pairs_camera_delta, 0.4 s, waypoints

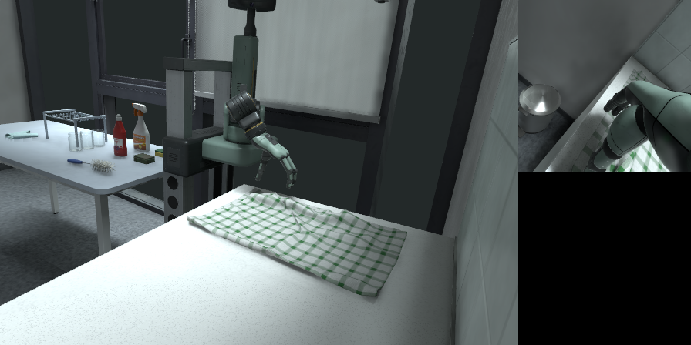R 43 19 1031, -7 95 31, 93 18 -32, 88, tips 15 -2 126, 21 99 126, 4 102 125, -12 101 122. Camera 1292, 7 -95 -30

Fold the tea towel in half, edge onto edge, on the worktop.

position x=+2 y=+17 z=-2 rotation rx=+0.2 ry=-6.7 rz=-2.3 grip=-4 thumb thumb_x=+0 thumb_y=-2 thumb_z=-1 index index_x=+0 index_y=-4 index_z=-1 middle middle_x=+0 middle_y=-8 middle_z=+0 ring ring_x=+0 ring_y=-4 ring_z=+0
